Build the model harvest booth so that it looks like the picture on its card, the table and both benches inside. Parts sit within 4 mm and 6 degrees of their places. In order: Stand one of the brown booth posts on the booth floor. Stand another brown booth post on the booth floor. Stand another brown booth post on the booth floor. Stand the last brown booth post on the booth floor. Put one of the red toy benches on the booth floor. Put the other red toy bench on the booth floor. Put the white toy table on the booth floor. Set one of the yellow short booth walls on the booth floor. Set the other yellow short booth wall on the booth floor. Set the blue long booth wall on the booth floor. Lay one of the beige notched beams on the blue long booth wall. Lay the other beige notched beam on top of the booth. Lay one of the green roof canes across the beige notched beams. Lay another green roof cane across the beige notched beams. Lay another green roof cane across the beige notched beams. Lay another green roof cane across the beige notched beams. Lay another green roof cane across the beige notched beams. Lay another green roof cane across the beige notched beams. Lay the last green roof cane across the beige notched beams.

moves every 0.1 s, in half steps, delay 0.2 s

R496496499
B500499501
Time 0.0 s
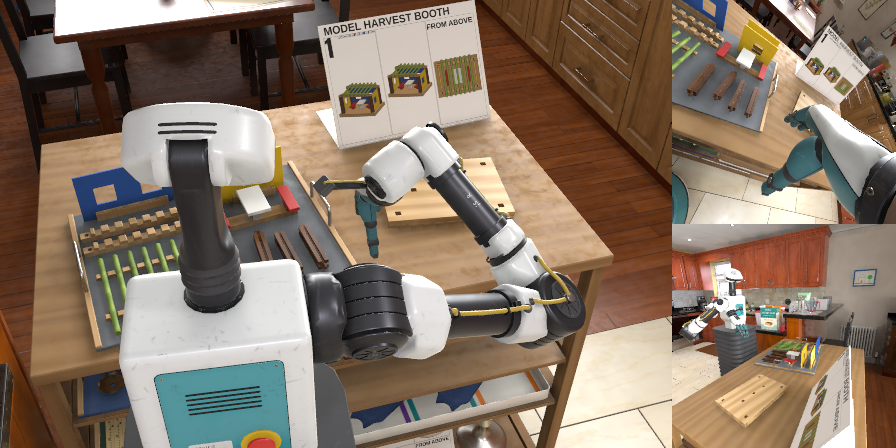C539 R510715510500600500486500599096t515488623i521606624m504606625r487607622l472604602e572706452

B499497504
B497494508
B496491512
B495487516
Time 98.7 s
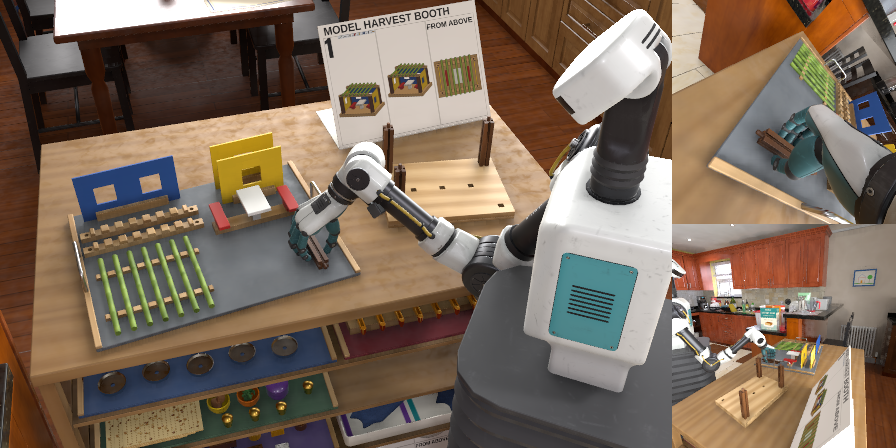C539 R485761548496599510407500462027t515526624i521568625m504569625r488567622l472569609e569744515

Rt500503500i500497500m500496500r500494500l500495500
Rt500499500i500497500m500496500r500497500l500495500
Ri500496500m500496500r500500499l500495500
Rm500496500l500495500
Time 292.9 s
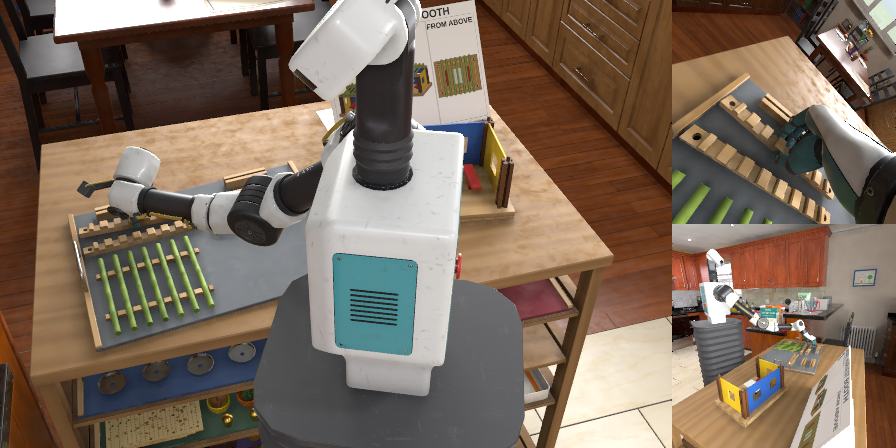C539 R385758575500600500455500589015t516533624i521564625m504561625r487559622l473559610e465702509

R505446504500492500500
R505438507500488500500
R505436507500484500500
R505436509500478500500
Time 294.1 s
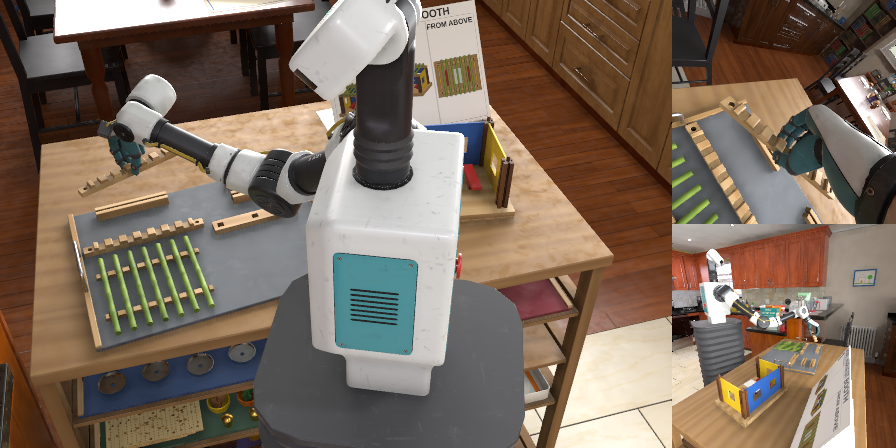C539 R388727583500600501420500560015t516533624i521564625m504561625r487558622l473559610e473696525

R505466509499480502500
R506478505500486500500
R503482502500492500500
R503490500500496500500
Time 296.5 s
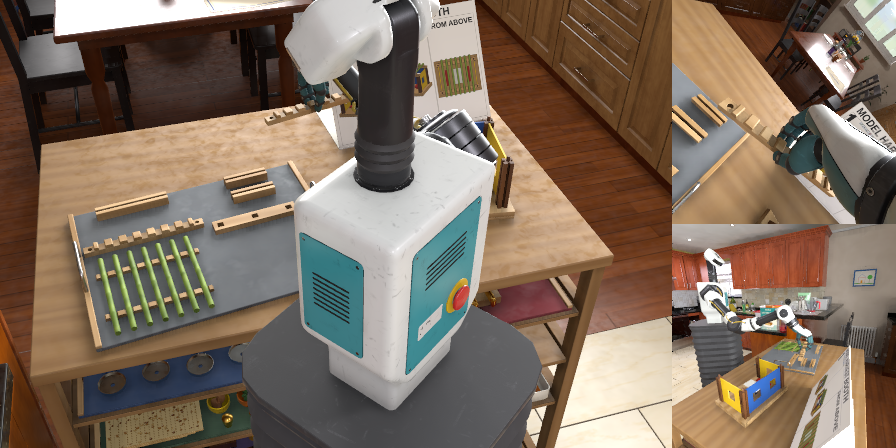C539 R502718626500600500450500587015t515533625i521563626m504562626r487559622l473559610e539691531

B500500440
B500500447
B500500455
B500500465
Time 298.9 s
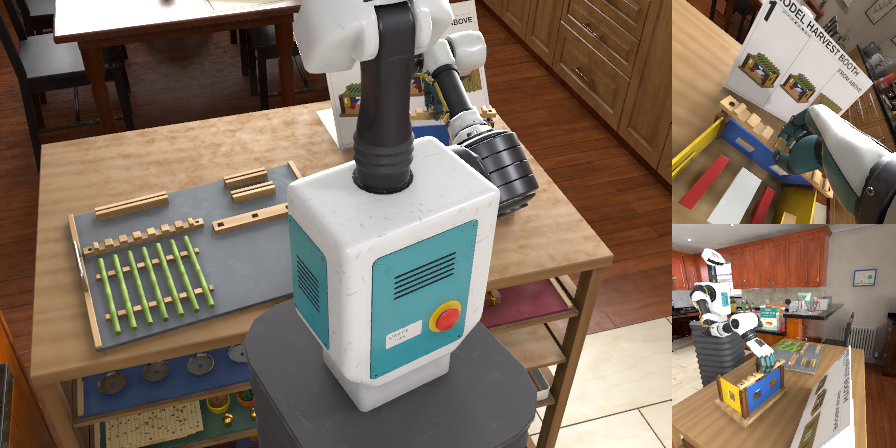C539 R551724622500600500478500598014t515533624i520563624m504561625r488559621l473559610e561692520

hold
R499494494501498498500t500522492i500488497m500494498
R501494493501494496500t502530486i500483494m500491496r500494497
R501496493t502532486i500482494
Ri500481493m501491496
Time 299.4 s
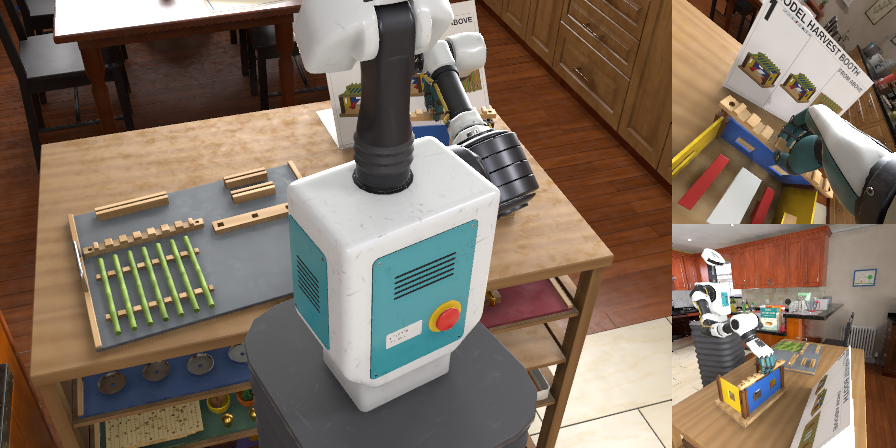C539 R551724621501600500477500597014t515533624i521563625m504561625r488559621l473559610e561692520

Ri499481493
Rt501532485r501495498
Rt501533485
hold
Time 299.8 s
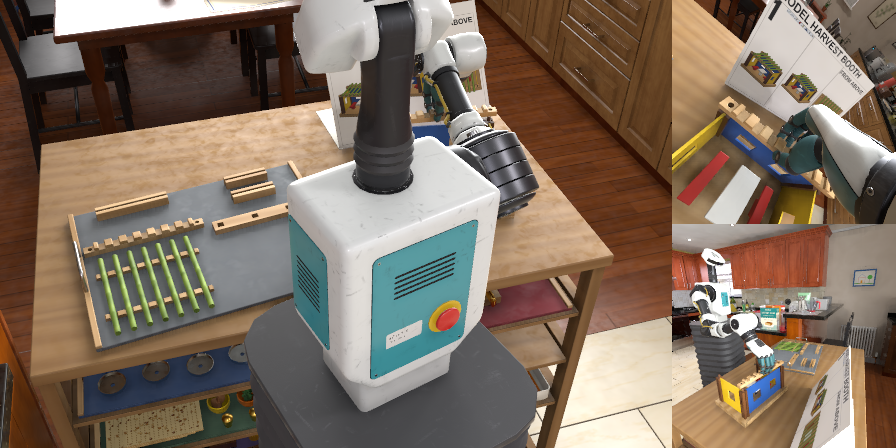C539 R551724621502600500475500597014t516533624i521563625m504561625r487558621l473559610e561692520

hold
R500494497500498500500
R500494497500494500500
R500496497
R500500497
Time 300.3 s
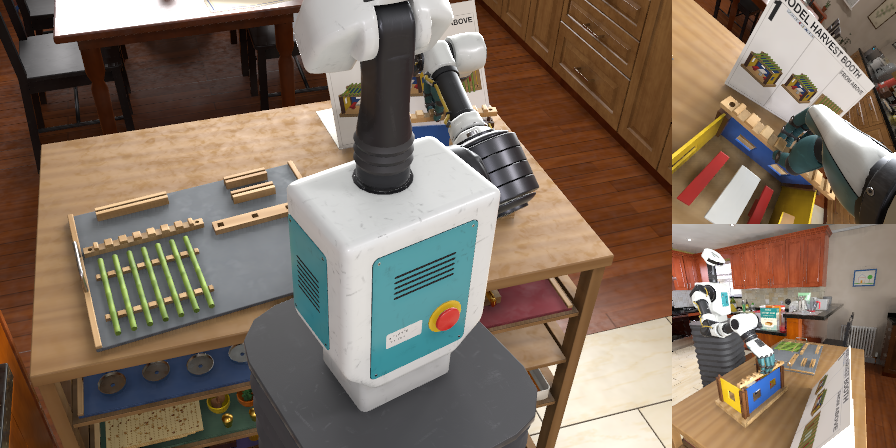C539 R551724621502600500473500596013t516533624i520563625m504561625r488558621l473559610e561692520

R501502496
R501502496502500501500
R500502497500500503500
R500502497
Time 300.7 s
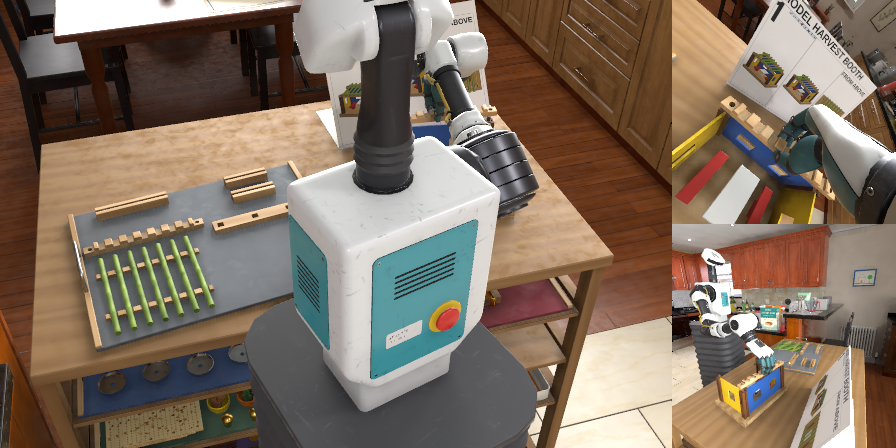C539 R552725621501600500473500596013t516533624i520563625m504561625r488558621l473559610e562692520

R498500496
R498502496500500503500
R498502496
R500502497t500532485
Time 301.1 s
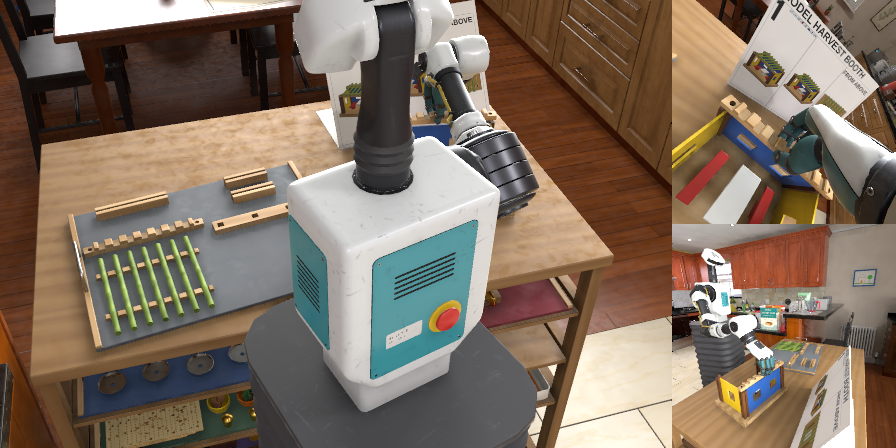C539 R552726621500600500473500596013t516533624i520563625m504561625r488558621l473559610e562692519

R500502497
R498502496
R498500496
R498500496
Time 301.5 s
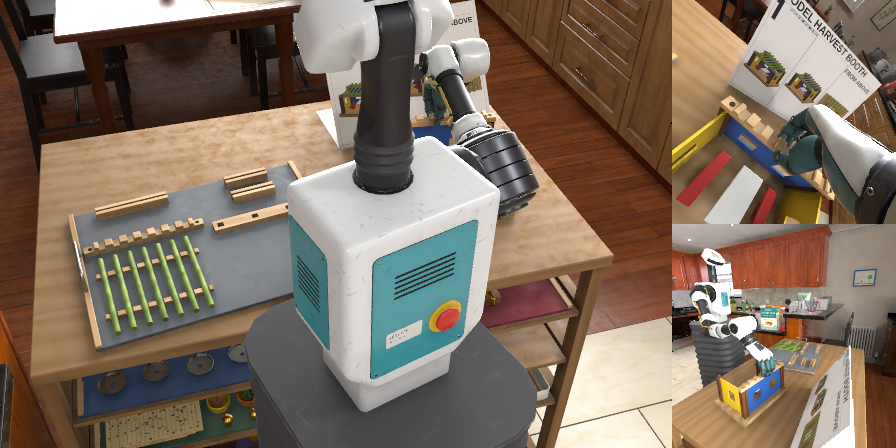C539 R552727621499600500473500596013t516533624i520563625m504561625r488558621l473559610e562693519

hold
hold
R501498496499500502500t499517494i500490497m500495498r500497499
Rt500499500i500499500m500499500r500499500
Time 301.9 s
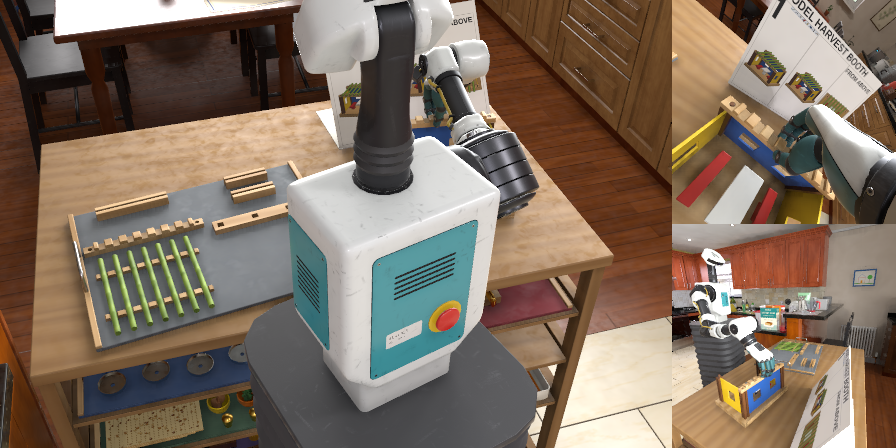C539 R551728621499600500473500596013t516533624i520563625m504561625r488558621l473559610e562693519

Rt500498500i500502500m500502500r500502500l500502500
R498500496t500497500i500504500m500505500r500505500l500505500
Rt499490500i500510500m500509500r500508500l500514500
Rt499490500i500511500m500509500r500511500l499512500
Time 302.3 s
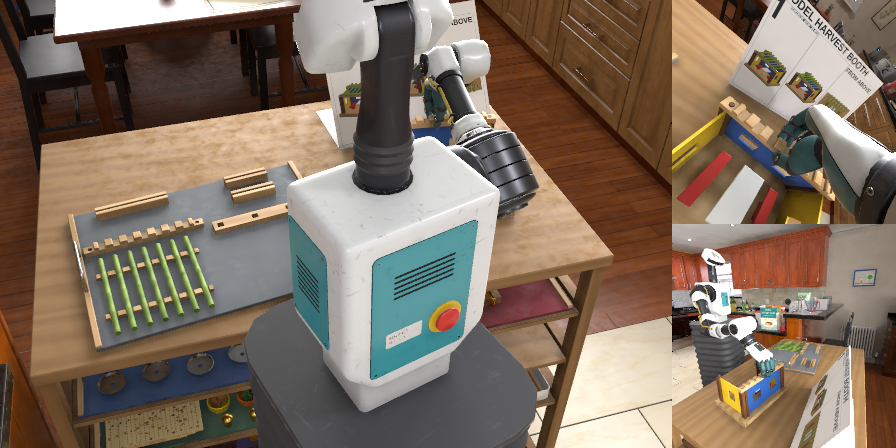C539 R552728621498600499473500596019t516530624i520565625m504563625r487560621l473561610e562693519

Rt499494500i500505500m500506500r500509501l500509500
Ri501499500m500502500
R500492497
R500488497
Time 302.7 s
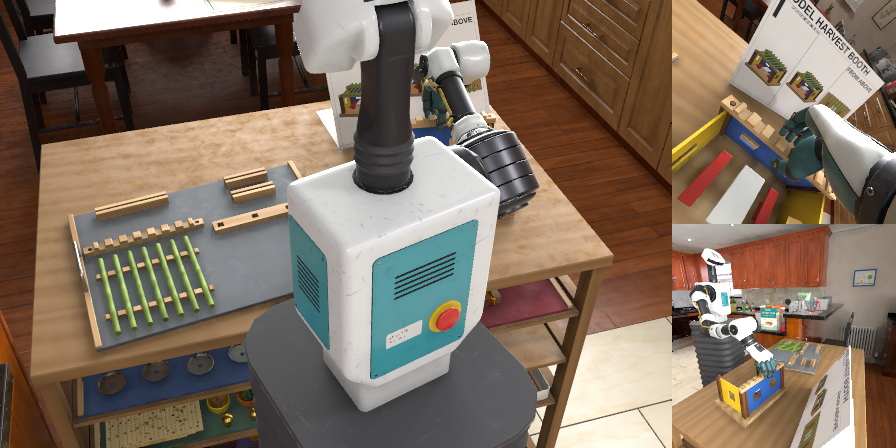C539 R551728621498600499473500596035t515522625i521573625m504572625r487571622l472574610e562693519

R500480497i500499500
R499468494
R500456490
R501448483
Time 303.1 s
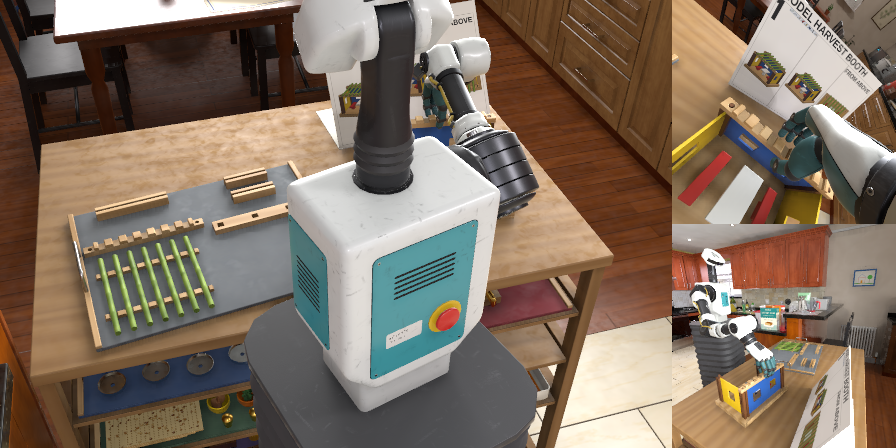C539 R552725621498600499473500596035t515522625i521571625m504571625r487572622l473574610e562692520

R503450480
R502460481
R500474487
hold
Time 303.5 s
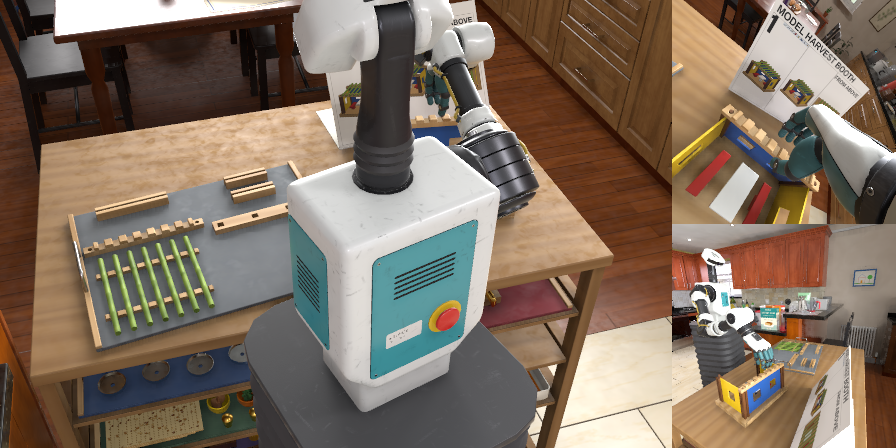C539 R552716618498600500473500596034t515522625i521571625m504571625r487572622l473574610e566692519

hold
hold
hold
B500500503
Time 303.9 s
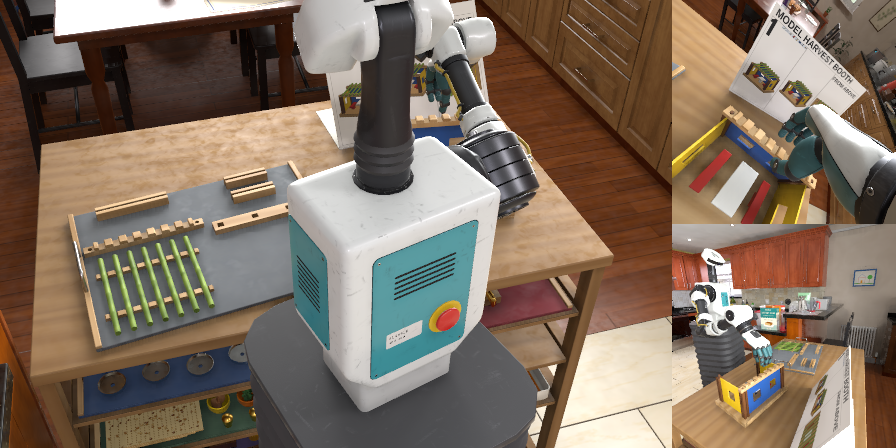C539 R552715618498600499473500596034t515522625i521571625m504571625r487572622l473574610e567691519

B500500511
B500500523
B500500535
B500500546
B500500555
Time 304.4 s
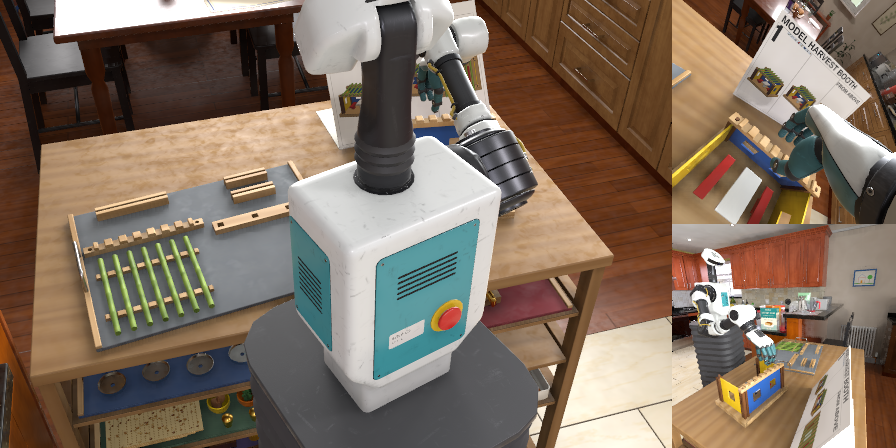C539 R543715619498600499468500595034t515522625i521571625m504571625r487572622l473574610e561691523

B500500563
B500500568
B500500573
B500500576
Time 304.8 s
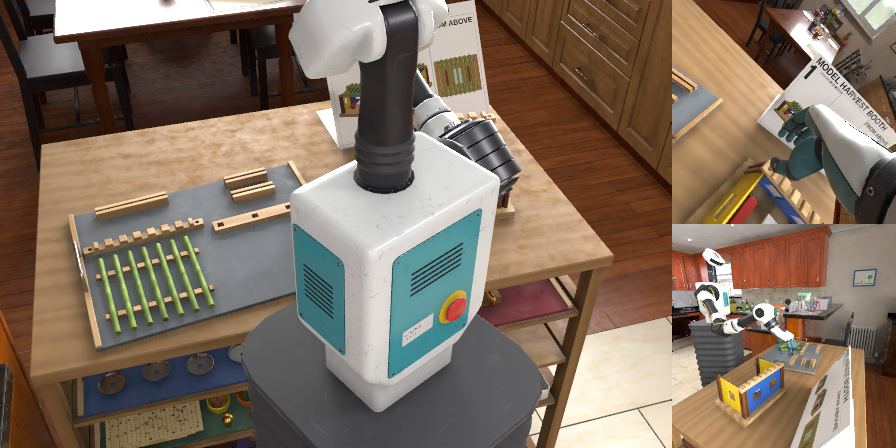C539 R503715623498600499450500586034t515522625i521571625m504571625r487572622l473574610e542691531

B500500577
B500500574
B500500570
B500500565
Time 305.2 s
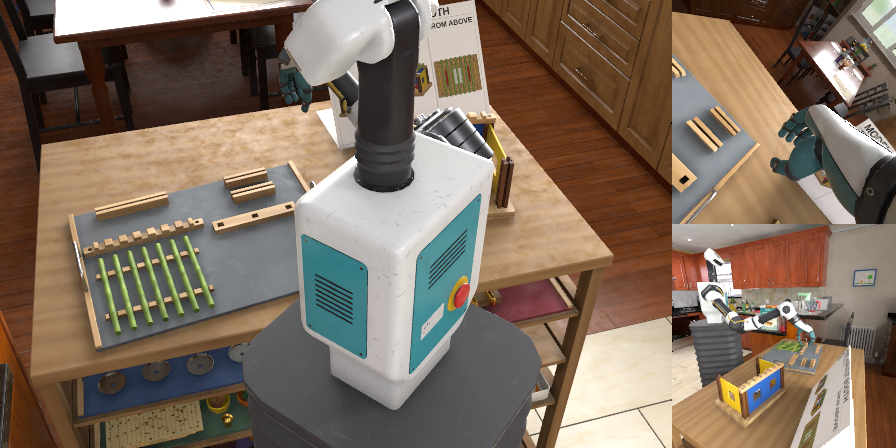C539 R464715617499600498433500574034t515522625i521571625m504571625r487572622l473574610e517691536

B500500557
B500500548
B500500539
B500500528
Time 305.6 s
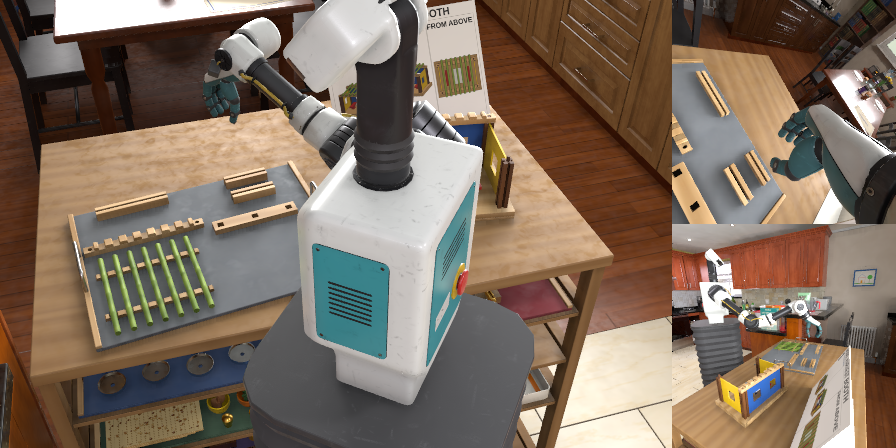C539 R426715604499600498419500559034t515522625i521571625m504571625r487572622l473574610e498691536

B500500515
hold
hold
hold
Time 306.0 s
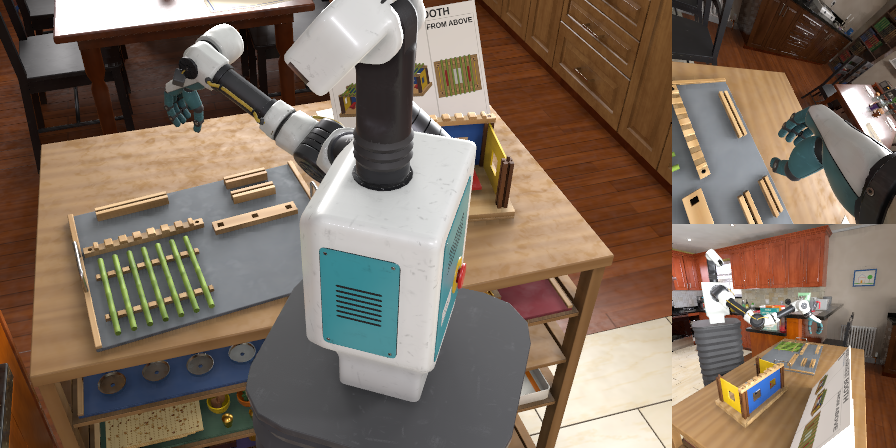C539 R417715600499600498416500555034t515522625i521571625m504571625r487572622l473574610e493691535

hold
hold
R498500493500502500500t500501500r500499500l500498500
R494504485500504500500t500506499i500498500m500499500
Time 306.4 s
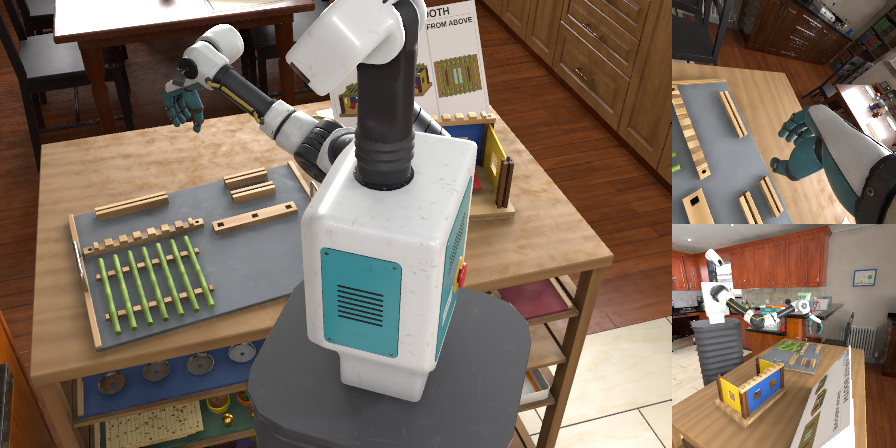C539 R417715600499600498416500555034t515522625i521571625m504571625r487572622l473574610e493691535

R487512474500506500500t500501500i500501500m501500500
R481518467501510498500t500507499i500497500m500498500r500499500
R472526455501514498500t500499500i500501500m499500500
R466532447502516501500t500505499i500497500m500499500
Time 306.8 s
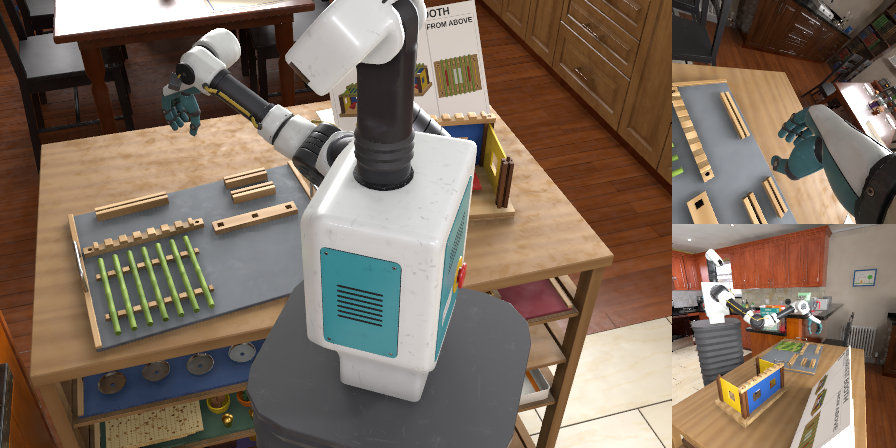C539 R415717597499600498418500558031t515525624i521571625m504571625r487571622l473572610e491694532

R463536444502518501500t500497500i499500500
R463534444501518498500i500499500
R461536443501520498500
R460538445501520498500
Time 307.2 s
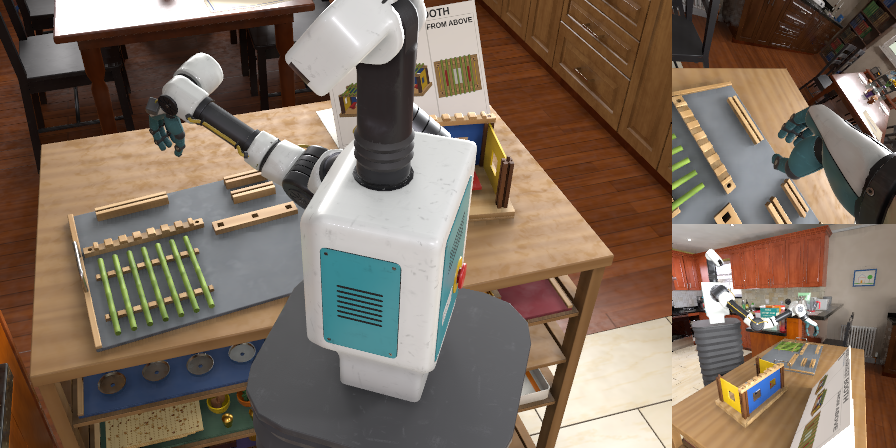C539 R407725586499600499426500568028t515527624i521569625m504570625r487570622l473572610e485701521

R461540443500518500500
R461538443502518501500
R464538446503518500500
R466538450501516498500
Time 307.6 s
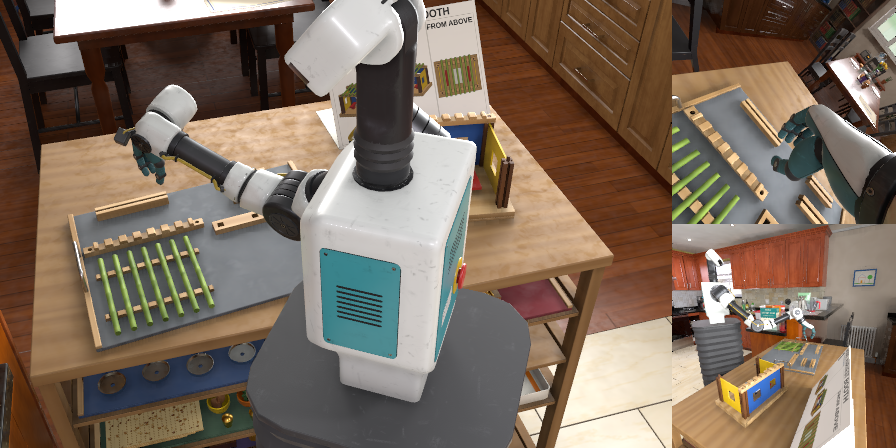C539 R398734575499600499436500577030t515524624i521569625m504570625r487570622l473572610e477705509

R474538459500514500500
R478538467500510500500
R486536479500506500500
R493532487502504501500
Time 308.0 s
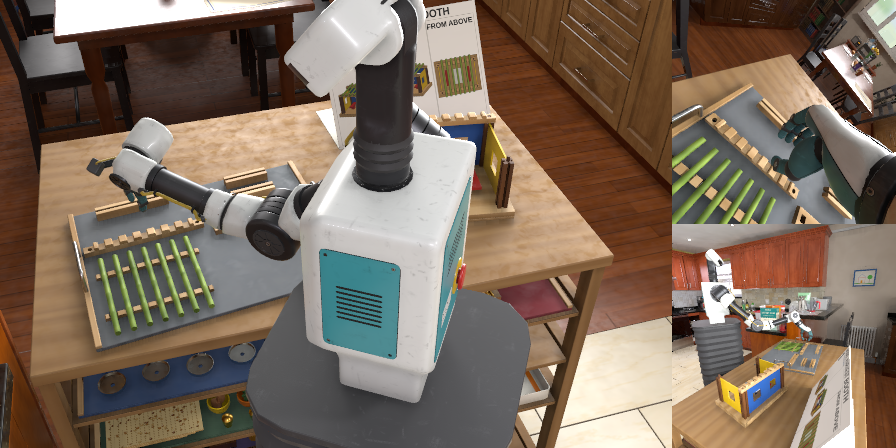C539 R391744564500600500446500584030t515524624i521569625m504570625r487570622l473572610e472705501

R498530493
R501526496
R501514498500500500500
R501508498
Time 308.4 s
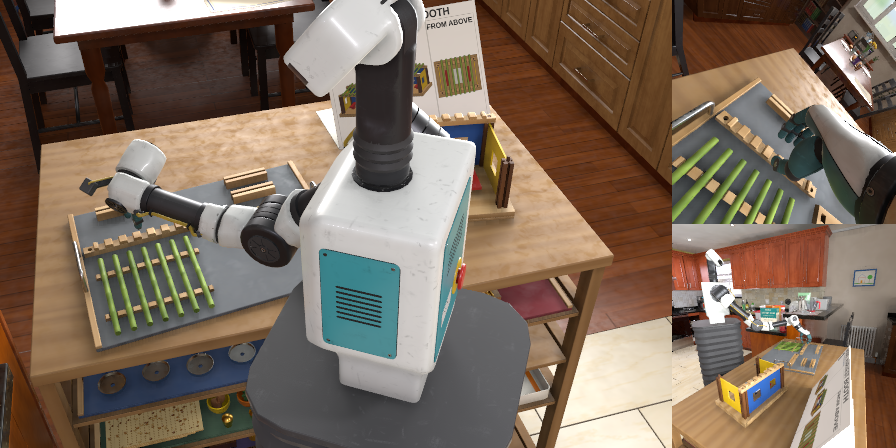C539 R390750563500600500448500585030t515524624i521569625m504570625r487570622l473572610e471706499

hold
hold
hold
R502498497
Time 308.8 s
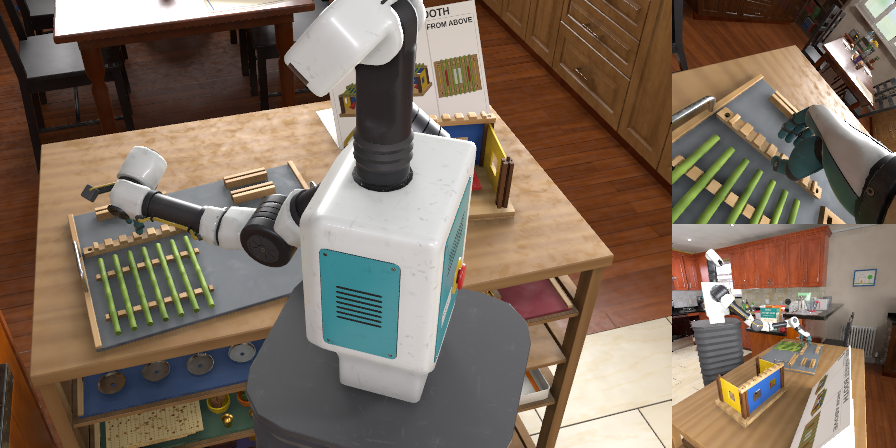C539 R389753563500600500448500585030t515524624i521569625m504570625r487570622l473572610e471706499

R504500498
R505502497
R504504495
R504506495
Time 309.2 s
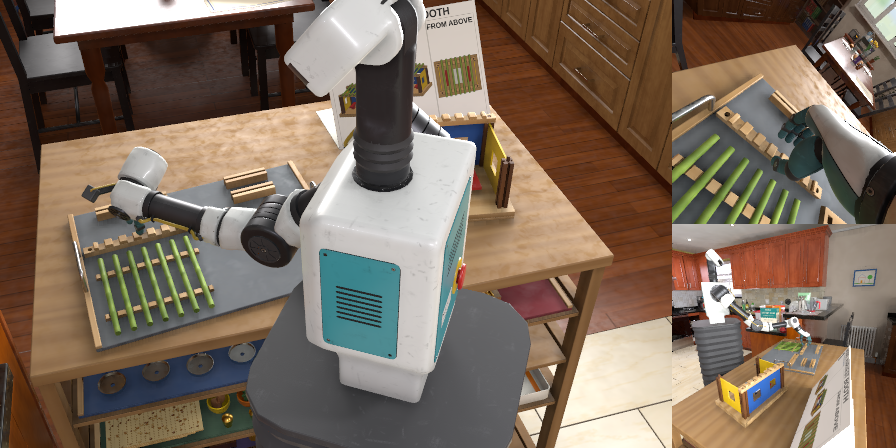C539 R390753563500600500448500585030t515524624i521569625m504570625r487570622l473572610e471706499

R504506495501502498500
R502506497
R501506496
R502506497
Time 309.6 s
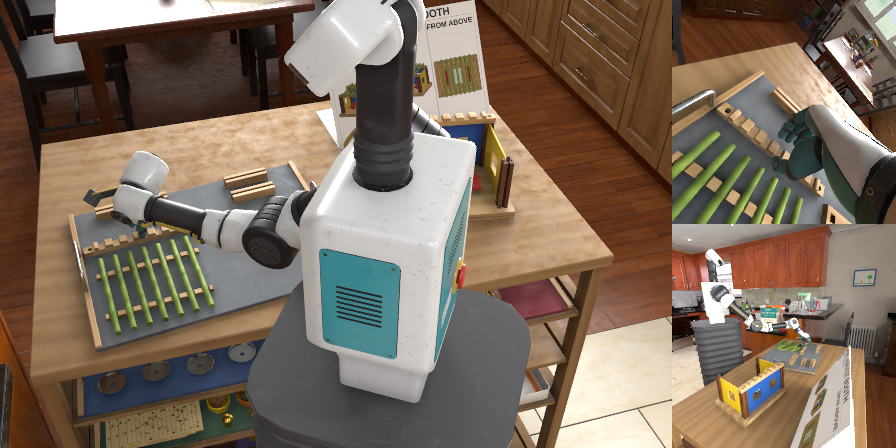C539 R390755563500600501449500586030t515524624i521569625m504570625r487570622l473572610e471706498

R502508497
R501508498
R500506497
R500506497
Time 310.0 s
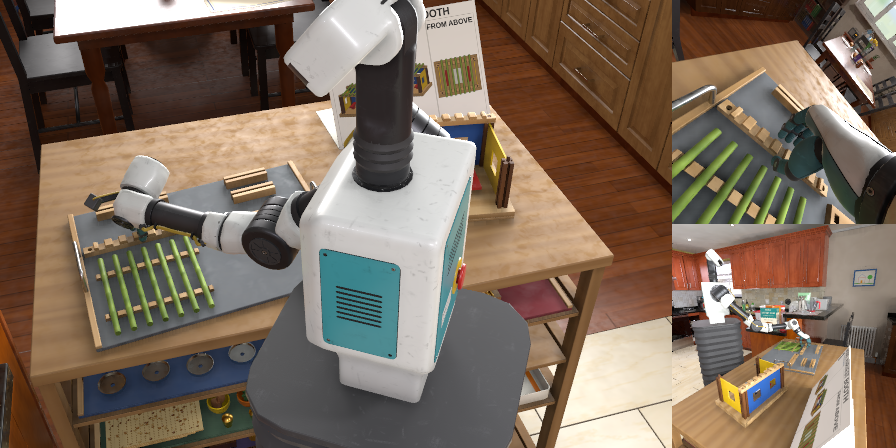C539 R391758563500600501449500586030t515524624i521569625m504570625r487570622l473572610e471706498

R501506498
R501504498
R501502498
hold
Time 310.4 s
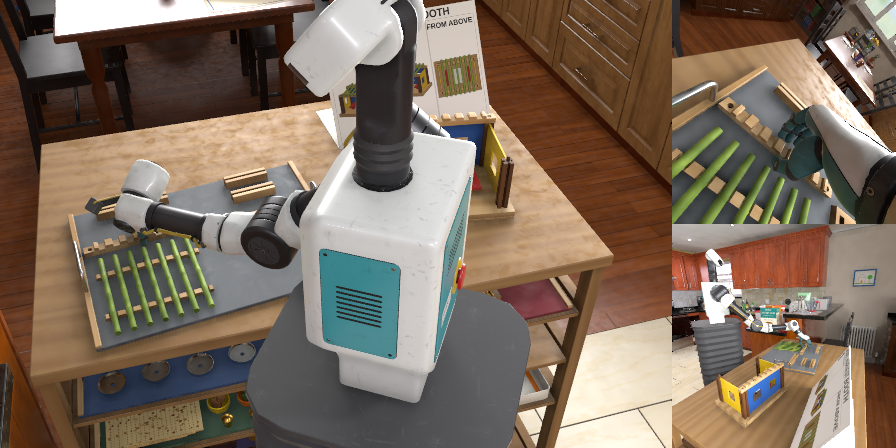C539 R390760563500600500449500586030t515524624i521569625m504570625r487570622l473572610e471706498

R502498497
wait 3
R501496498t500503500i500496500m500495500r500495500l500496500
R500496500
Rt500503500i500495500m500495500r500495500l500495499
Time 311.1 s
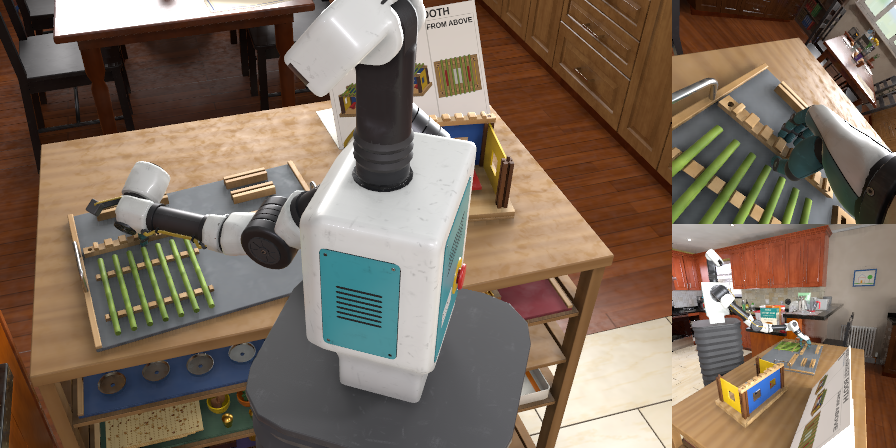C539 R391761563500600501449500586030t515524624i521569625m504570625r487570622l473572610e471706498

R501494498t500503500i500495500m500495500r500495500l500494499
Ri500495500m500495500r500495500l500495500
Rt500503501i500495500m500495500r500494500l500496500
Rt500498501i499500500m500495500r500494500l500496500
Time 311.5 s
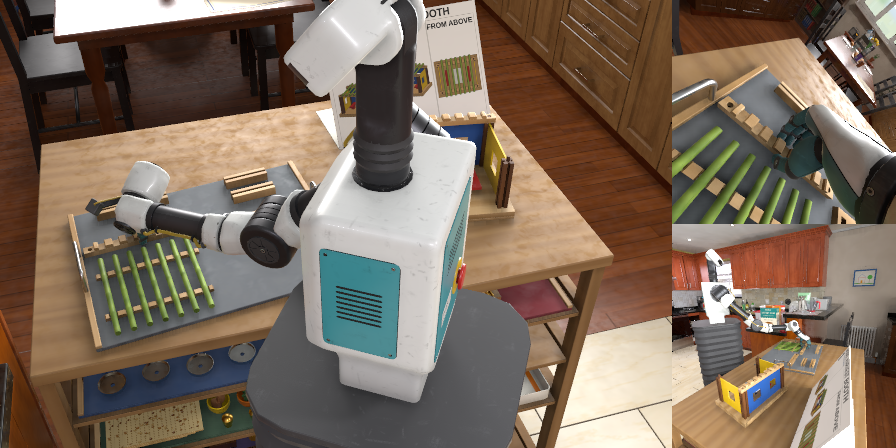C539 R390760563500600501449500586019t515528624i521563626m504562625r487562622l473564609e471706498

Rt500498500i500501500m500495500r500494500l500495500
Rt500508498i500495499m500499499l500494500
Rt502523493i500488496m500497498
Rt503535486i499482493m500494496r501496498
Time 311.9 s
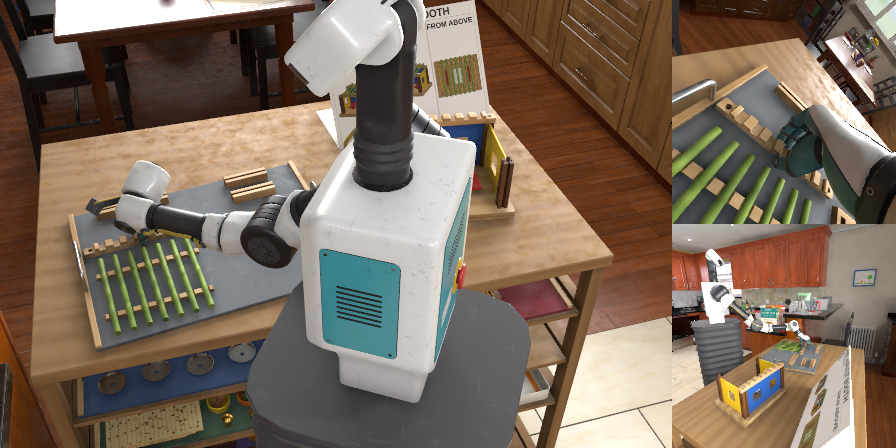C539 R390760563500600501449500586018t515527625i521561626m504558626r487555622l472559609e471706498

R501494498t504536485i499481492m500492496r501495498
R501492498i499480492m500491496r501493497
R501486498t503534485r501494497
R502482497
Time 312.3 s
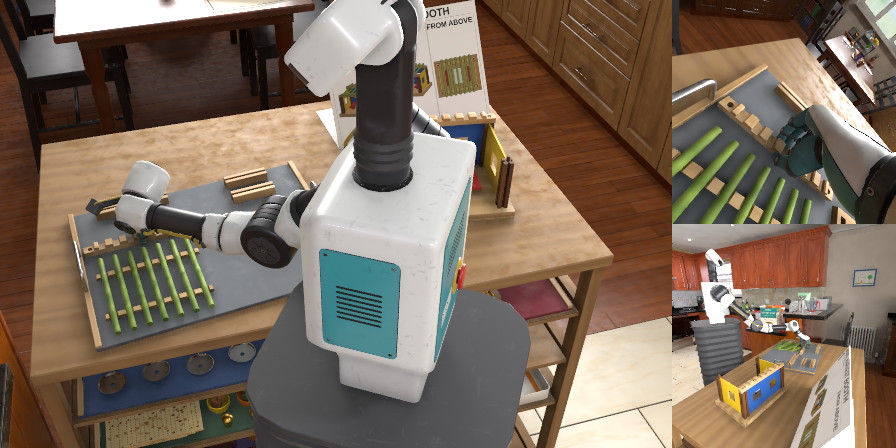C539 R390760563500600500449500586014t516530624i522560625m504558625r488555622l473556609e471706499

R502474497500498500500
R505464497
R507452495500496500500
R509444492500492500500
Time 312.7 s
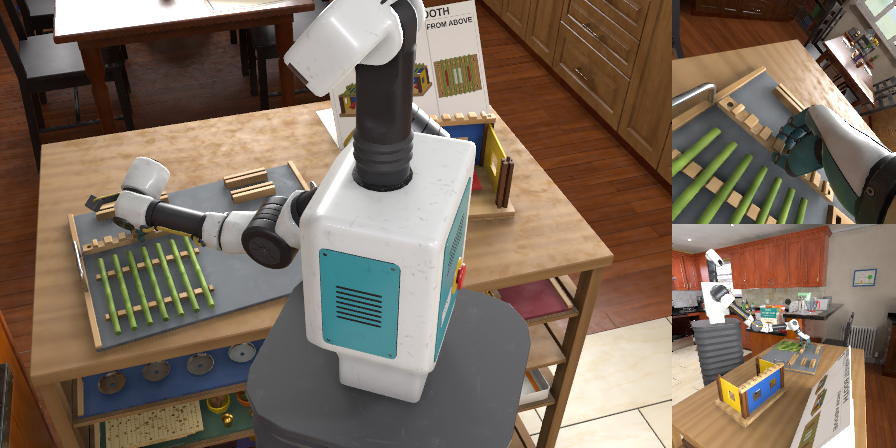C539 R391757563500600501448500585014t517530624i523561626m504558625r488555622l473556609e472707499

R512438489500486500500
R515434484500482500500
R517436483500476500500
R518442484500472500500
